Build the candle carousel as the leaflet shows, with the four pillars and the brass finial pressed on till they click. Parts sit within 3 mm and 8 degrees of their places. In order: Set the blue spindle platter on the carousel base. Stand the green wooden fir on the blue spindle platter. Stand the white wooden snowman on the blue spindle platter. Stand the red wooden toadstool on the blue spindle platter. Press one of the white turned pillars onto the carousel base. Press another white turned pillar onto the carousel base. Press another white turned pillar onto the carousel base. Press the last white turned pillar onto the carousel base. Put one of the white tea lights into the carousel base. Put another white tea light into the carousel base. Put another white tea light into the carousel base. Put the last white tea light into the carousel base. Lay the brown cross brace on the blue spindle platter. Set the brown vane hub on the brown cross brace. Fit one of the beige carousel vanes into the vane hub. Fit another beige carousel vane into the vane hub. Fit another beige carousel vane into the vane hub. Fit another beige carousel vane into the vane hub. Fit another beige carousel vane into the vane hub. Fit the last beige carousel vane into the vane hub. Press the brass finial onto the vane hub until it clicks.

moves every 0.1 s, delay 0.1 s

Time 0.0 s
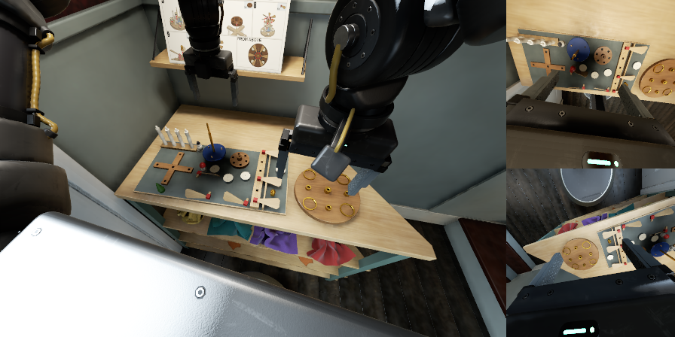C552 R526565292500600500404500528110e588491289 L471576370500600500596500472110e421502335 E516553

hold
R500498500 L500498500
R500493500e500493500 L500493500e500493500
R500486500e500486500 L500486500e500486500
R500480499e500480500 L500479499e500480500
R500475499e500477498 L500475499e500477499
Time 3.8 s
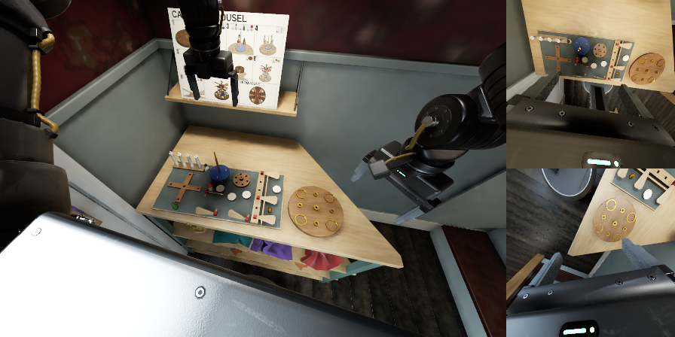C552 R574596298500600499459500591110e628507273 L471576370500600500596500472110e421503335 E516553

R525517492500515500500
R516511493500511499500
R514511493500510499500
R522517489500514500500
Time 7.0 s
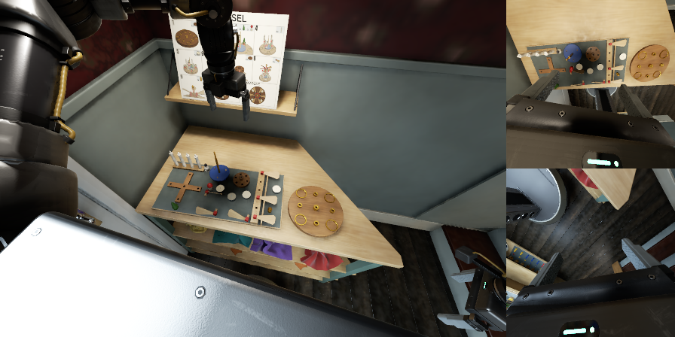C552 R622639253500600500572500570110e657548209 L481590370504600503588498453110e425512340 E516553

R500500500 L540545490503518492500e510538513
L544547486504519491500e512542512
L548547481504519489500e512547511
L551548476504518487500e513551509
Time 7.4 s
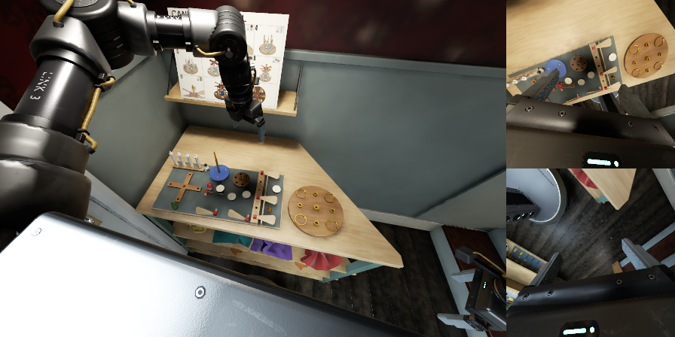C552 R622638253500600500572500570110e657548209 L497608367514599505573493432110e430527345 E516553

L553547470504517486500e510555507
L554544464504516484500e511559503
L556540459504514482500e509563499
L555534456504511481500e510565494
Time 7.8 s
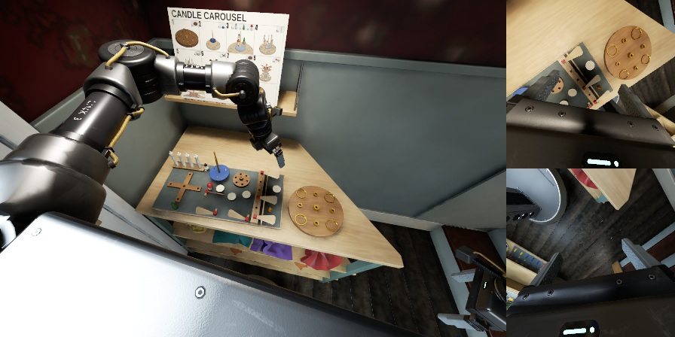C552 R622638253500600500572500570110e657548209 L521629353536593504549484414110e437555348 E516553

L552528455504507481500e507564490
L549523454504504480500e506567484
L546517454503501481500e505569479
L540512456502497482500e504569473
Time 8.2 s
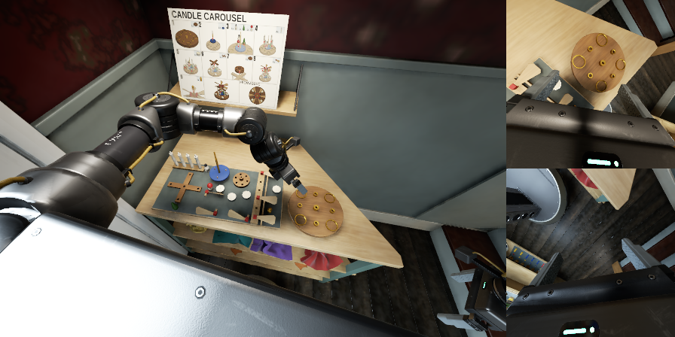C552 R622639253500600500572500569110e657548209 L540640338557582504537479410110e440575345 E516553

L533507460502493484500e502566468
L525506465501490486500e500564463
L518504470500487488500e499561458
L509506474498485492500e498558454
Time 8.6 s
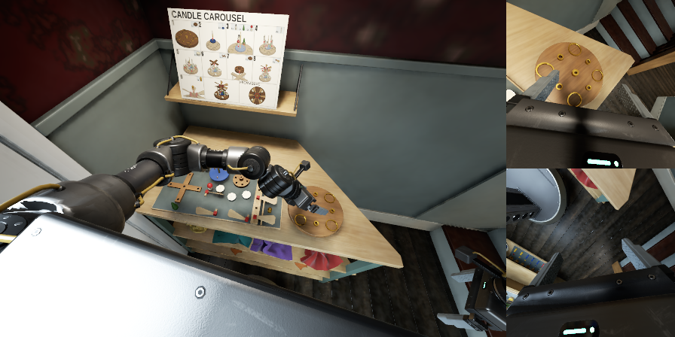C552 R622639253500600500572500569110e657548209 L555644320574567512540472413110e442607328 E516553

L502507478497483495500e497553450
L494510481495482498500e496548447
L487513483494482501500e495543446
L481516483492483504500e495538445
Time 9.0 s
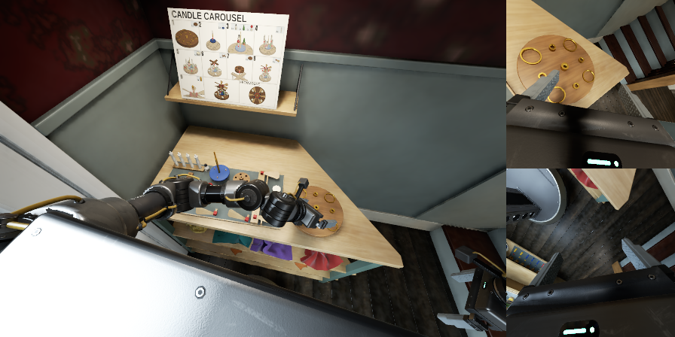C552 R622639253500600500572500569110e657548209 L555647311572564526558465426110e441626308 E516553

L476519482491483507500e495532444
L473520481490484509500e495526446
L470522479489486510500e495521449
L469522477488487510500e495516453
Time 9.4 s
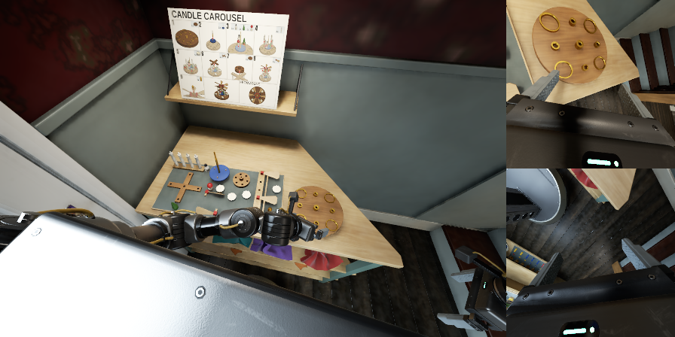C552 R622639253500600500572500569110e657548209 L545655304559575532576464446110e439638284 E516553

L468521475487488511500e495512456
L468520474487490511500e495509459
L469518473487492511500e495506462
L472516473488493510500e496505466
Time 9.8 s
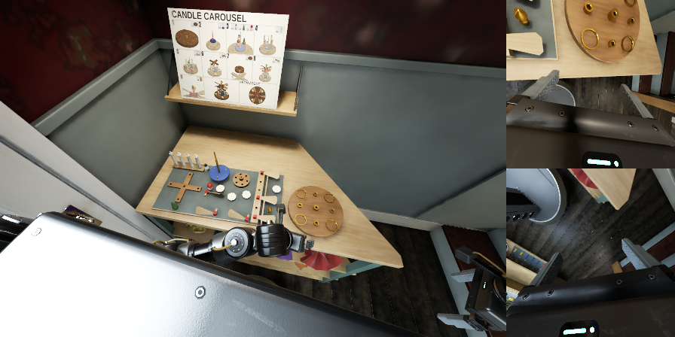C552 R622639253500600500572500569110e657548209 L532664293542587524588467465110e437643266 E516553

L475513474489495509500e496503470
L477512477490496508500
L481509480491497506500
L485506483493497505500
